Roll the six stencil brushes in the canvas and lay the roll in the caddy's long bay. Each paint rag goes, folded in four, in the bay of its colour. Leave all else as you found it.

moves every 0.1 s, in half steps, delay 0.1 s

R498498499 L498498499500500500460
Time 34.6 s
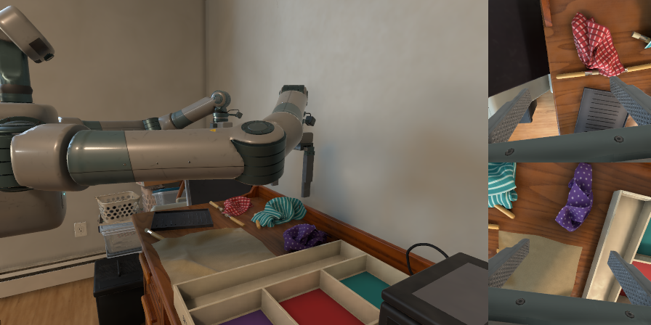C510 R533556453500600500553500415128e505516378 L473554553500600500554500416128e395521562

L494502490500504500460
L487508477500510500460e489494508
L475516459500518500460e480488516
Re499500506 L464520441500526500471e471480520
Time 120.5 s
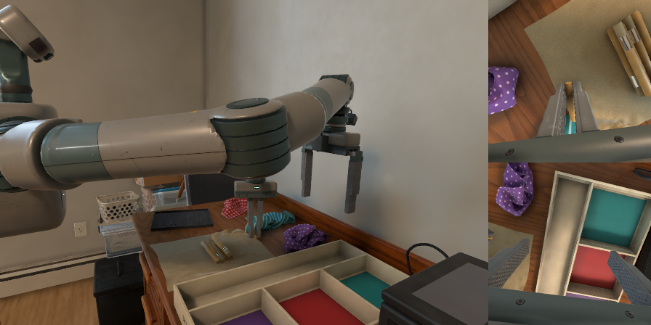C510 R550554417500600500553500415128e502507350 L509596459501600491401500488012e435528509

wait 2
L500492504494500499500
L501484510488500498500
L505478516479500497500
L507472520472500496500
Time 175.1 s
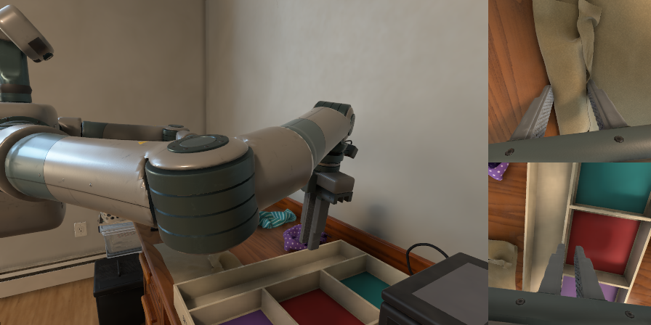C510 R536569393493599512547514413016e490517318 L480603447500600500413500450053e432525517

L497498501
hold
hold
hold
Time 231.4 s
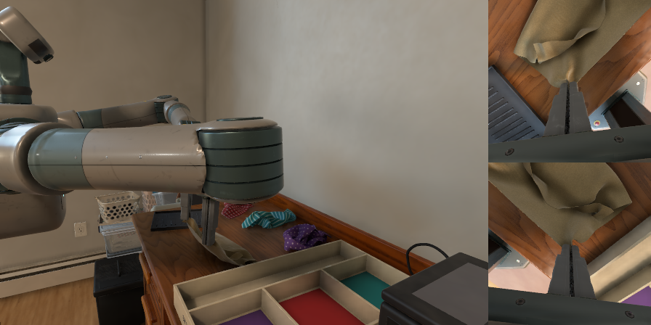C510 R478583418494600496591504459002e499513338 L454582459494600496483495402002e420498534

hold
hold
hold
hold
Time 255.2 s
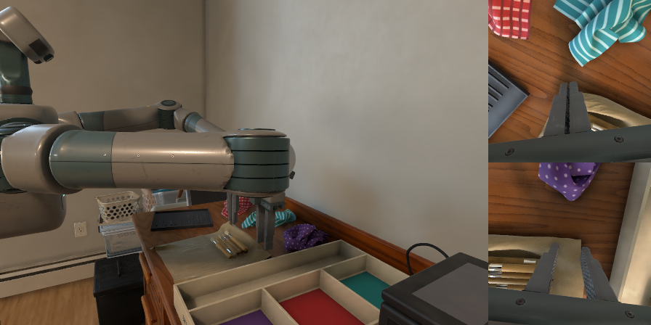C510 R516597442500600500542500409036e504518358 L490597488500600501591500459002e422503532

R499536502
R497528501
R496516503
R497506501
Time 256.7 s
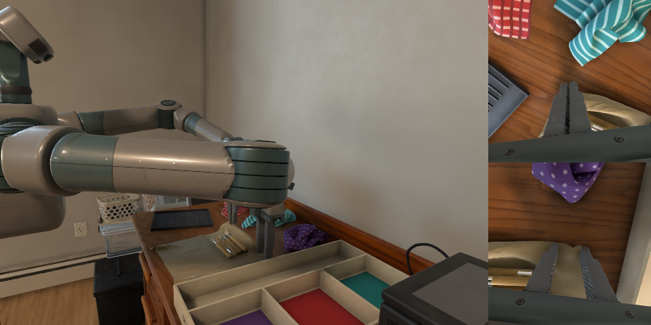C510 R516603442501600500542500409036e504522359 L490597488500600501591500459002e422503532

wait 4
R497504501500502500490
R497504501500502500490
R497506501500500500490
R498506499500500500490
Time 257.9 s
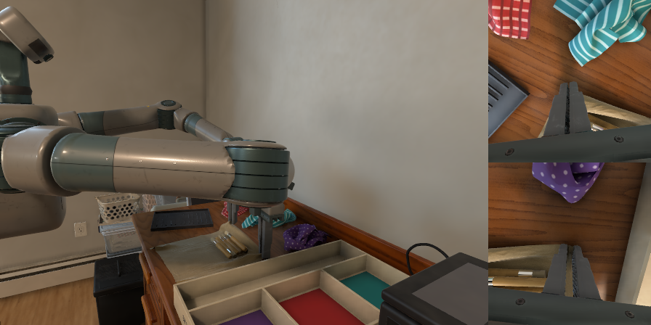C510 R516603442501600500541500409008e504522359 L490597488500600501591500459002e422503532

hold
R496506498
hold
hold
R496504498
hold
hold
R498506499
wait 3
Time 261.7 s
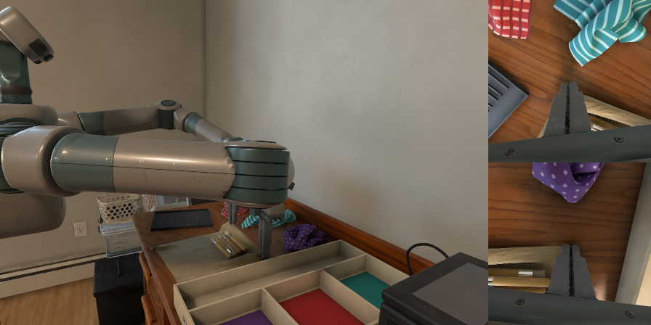C510 R516603442501600500541500409003e504522359 L490597488500600501591500459002e422503532

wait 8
R496504498
hold
R498506499
hold
hold
R496500498500504500500 L497498496500498500500
R494494499500510500500 L496496491500494500500
R492484498498516499500 L492494486500490500500
R491474500498522499500 L485490485500490500500
R489468499500526500500 L479486484498490499500
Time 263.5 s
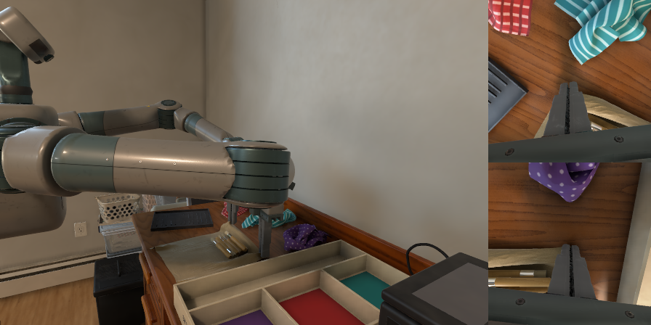C510 R515603442501600500536500407002e504522359 L489597486500600501592500462002e423503532

R488466498500528500500 L476480485498490499500
R487466495500532500500 L474480486500490500500e495480502
R485468494500536500500 L474482486500492500500e496480500
R484472491499540502500 L472490485
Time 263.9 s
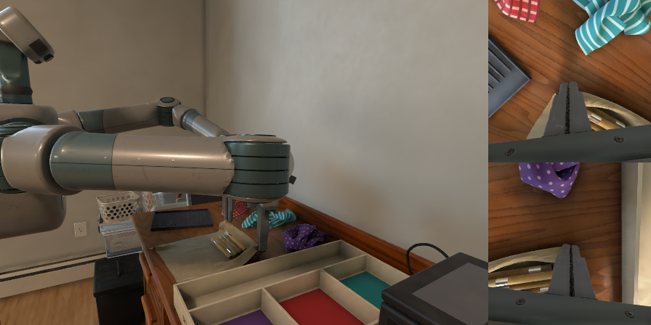C510 R513596441501600500516500401002e504518357 L485593483500600500595500469002e421498532

R481476489499542502500 L470496484
R479484488500534500500 L468500483
R477492487500524500500 L469502481
R474498486500514500500 L469502481
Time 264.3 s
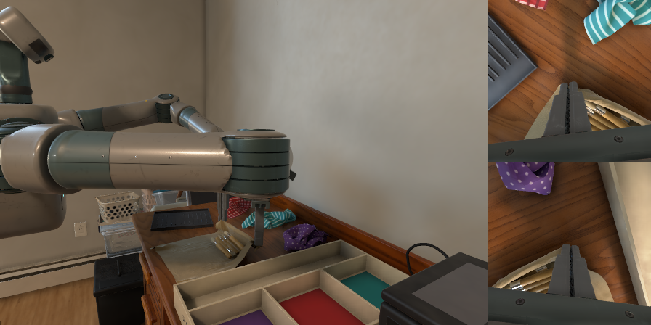C510 R510593439500600500493500400002e503517355 L480593480500600500595500470002e420496533

R470500484500510500500 L469502481
R467502482 L470502484
R467504482 L470502484
R470504484 L472502485
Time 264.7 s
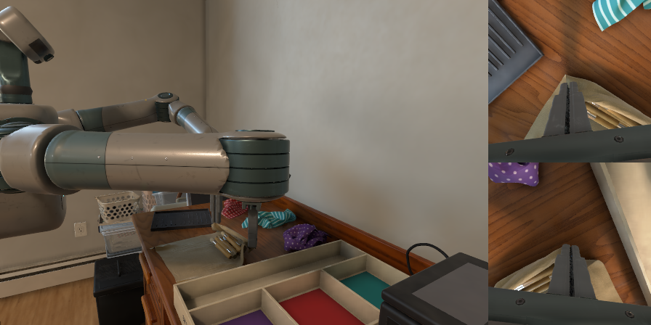C510 R505593436500600500487500401002e503517351 L475593477500600500595500470002e420495533

R474504486 L474502486e499492497
R479502488 L478502490e499492497
R485500490 L485500494e501498498
L490500497
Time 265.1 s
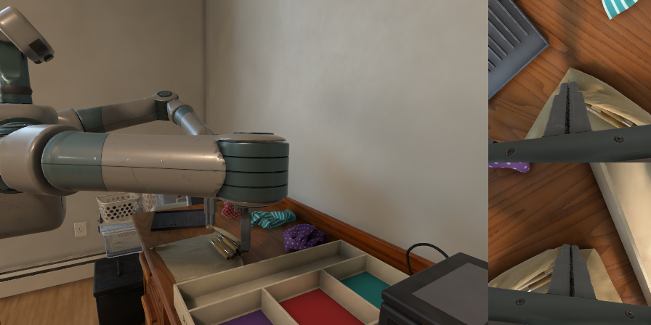C510 R501594434500600500487500401002e502518349 L471594474500600500595500470002e419494533

R495500497
hold
hold
hold
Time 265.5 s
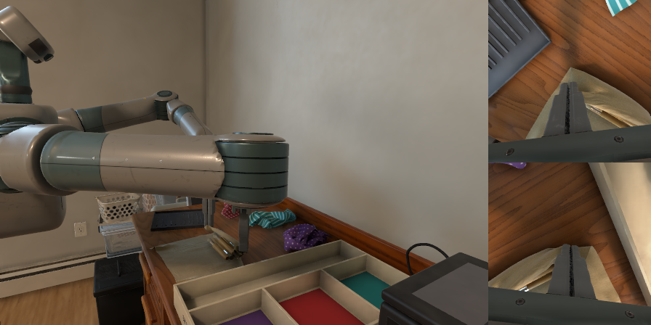C510 R501594433500600500487500401002e502518349 L470594474500600500595500470002e419494533

R490500497 L493502496
R483504493 L486504492
R474506488 L477508487
R470508484e498502492 L473510487
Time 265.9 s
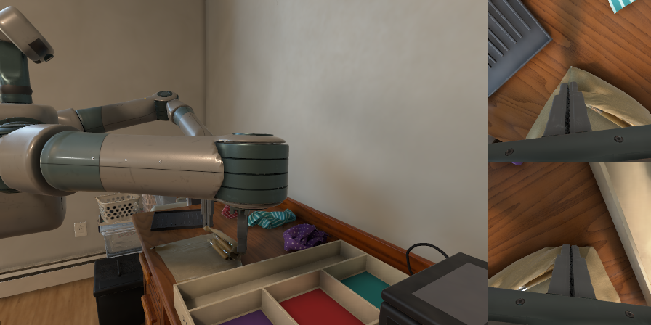C510 R498595432500600500487500401002e502518348 L469595473500600500595500470002e419494533

R467508482e497500489 L469510485
R465508481 L468508483
R463508480 L469508481
R465504481 L471504482
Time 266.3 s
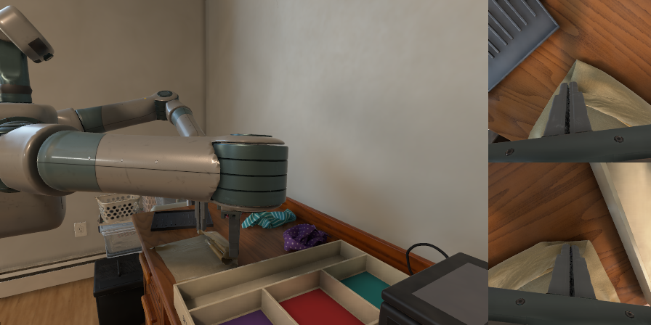C510 R492597428500600500487500401002e501519345 L463597470500600500595500470002e420494533

R468504483 L474504486
R475502487 L476502489
R484500491 L485500494
hold
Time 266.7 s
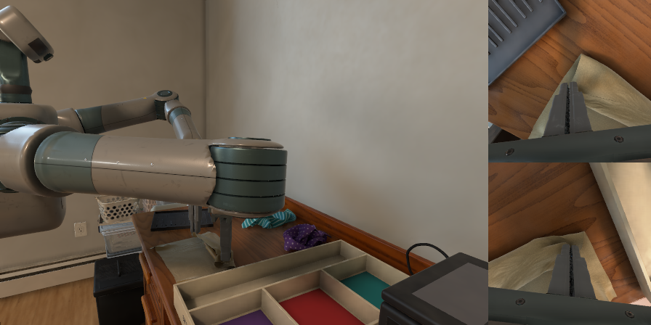C510 R488597426500600500487500401002e501519343 L460598468500600500595500470002e420494533

hold
hold
hold
hold
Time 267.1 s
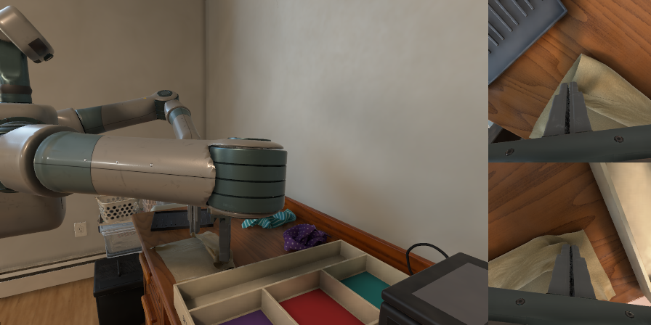C510 R488597426500600500487500401002e501519342 L460598467500600500595500470002e420494533

hold
hold
hold
R494500499 L495502497
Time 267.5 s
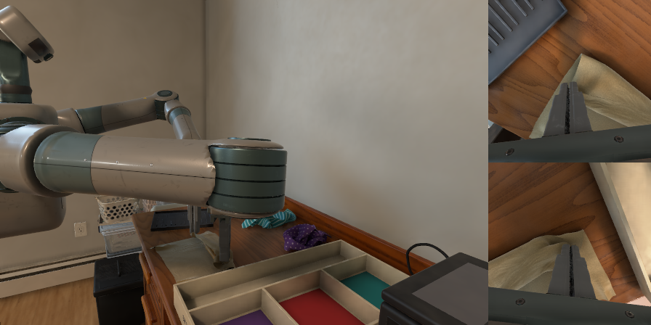C510 R488597426500600500487500401002e501519342 L460598467500600500595500470002e420494533

R489502494 L491504495
R484506491 L488508493
R482508490 L485512494
R482512490 L485514494
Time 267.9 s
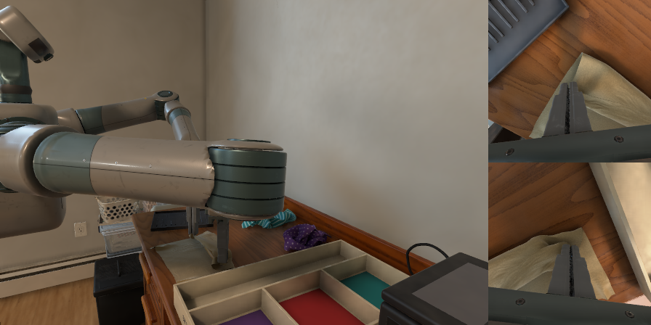C510 R486598424500600500487500401002e500520342 L458599466500600500595500470002e420494532

R486516492 L487516495
R489516496 L490514497
R492514498 L494512499
R494510499 L496508500
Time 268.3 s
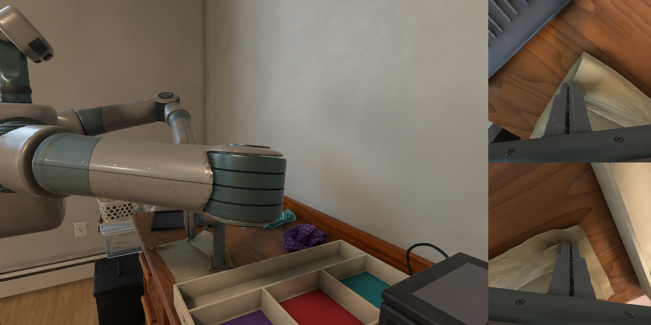C510 R484601423500600500487500401002e500522341 L457602465500600500595500470002e421496532

hold
R498500499
hold
hold
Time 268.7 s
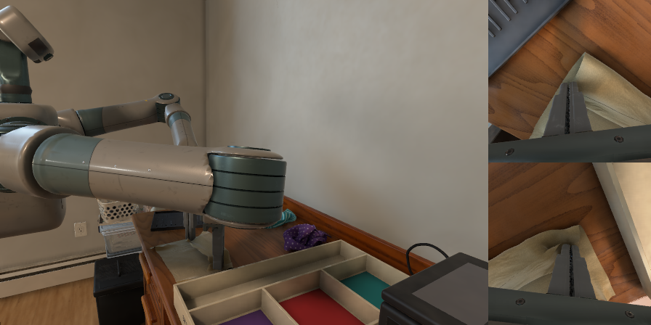C510 R484602423500600500487500401002e500522341 L457603465500600500595500470002e421496532

hold
R503494504498502499500 L500494504
R506490506 L505490507
R510488508 L508486507
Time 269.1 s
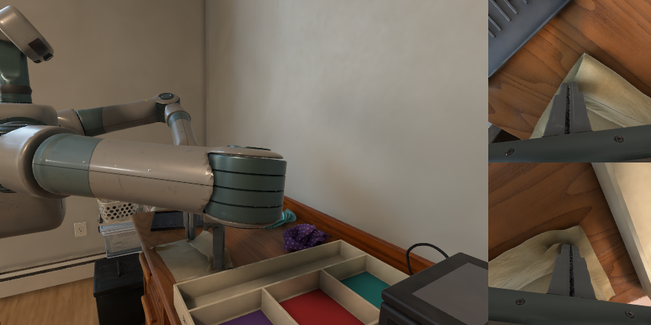C510 R485601424500600499486499401002e500522342 L457602466500600500595500470002e421496532

R510488508 L509488505e498492499
R506490506 L505490503
hold
hold
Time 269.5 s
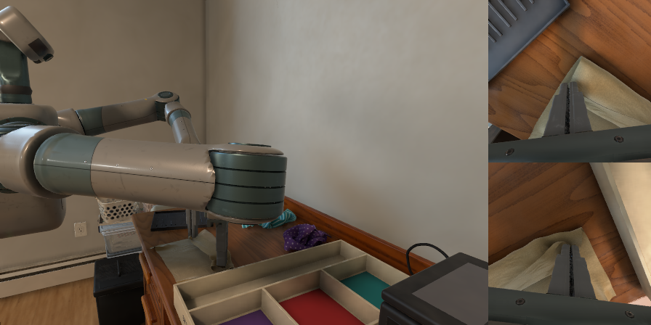C510 R486600424500600499486499401002e500521342 L458600467500600500595500470002e420495532

hold
hold
R497498501500500500514 L497500501500500500514
hold
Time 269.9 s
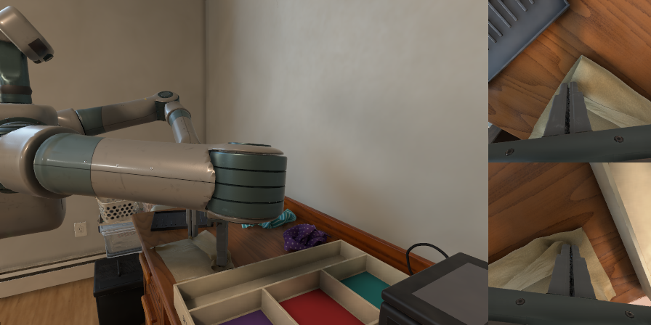C510 R486600425500600499486499401002e500521342 L458600467500600500595500470007e420495532

hold
hold
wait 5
R498488499501498498506 L497484501500502500506
R498474499501496498500e499482497 L496472500500504500500e497498501
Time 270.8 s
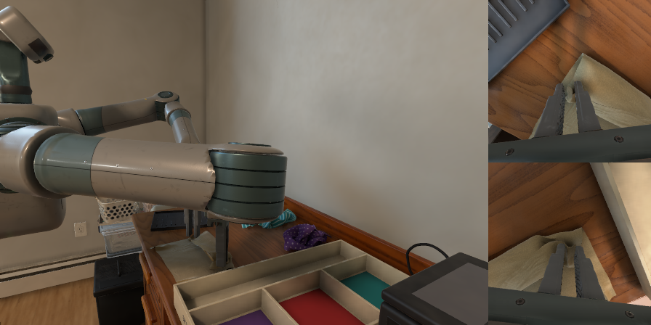C510 R486600425500600499486499401018e500521342 L458600467500600500595500470018e420495532

R496464495500490500500 L495462497498510499500e491480504
R490462492499484502500 L489462494498516499500e492480502
R480468487498476504500 L484466491500526500500e493480501
R471474482497470505500 L478474486500534500500e496490498
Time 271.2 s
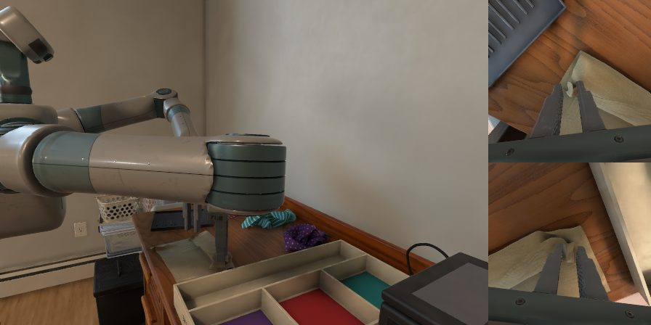C510 R485594424500600499493499400022e500517340 L457594466500600500593500463022e419491533

R461480476496466507500 L473480478500538500500
R454484472498466508500 L467484473500540500500
R450490470498466508500 L462490470500540500500
R450496470497464510500 L458496468500540500500
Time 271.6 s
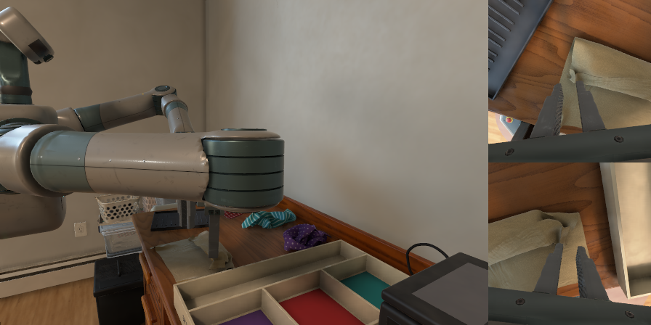C510 R479591419496600498515498401022e499516338 L453591462500600500581500441022e419489531

R452500471497464510500 L455500466500540500500
R452504471497464510500 L452506467500540500500
R455506473498468508500 L452508467500538500500
R461508476499472506500e498502492 L456510469499532502500
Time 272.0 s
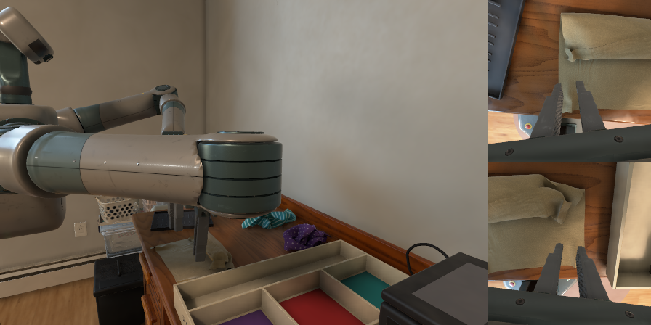C510 R471591414492600495534498406022e498517336 L446591457500600500566500425022e420489529

R469508481499478506500 L463508475499524502500
R476508485498484504500 L471506482500518500500
L482504490
R492502498499496502500
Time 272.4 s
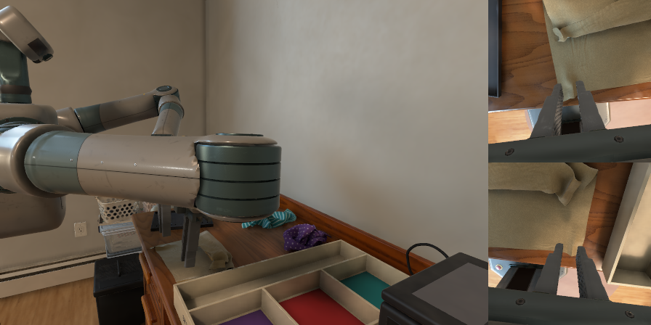C510 R465593410489599493549499413022e498518335 L439593451500600500551500414022e422490526

hold
R497498501500500500500
hold
hold
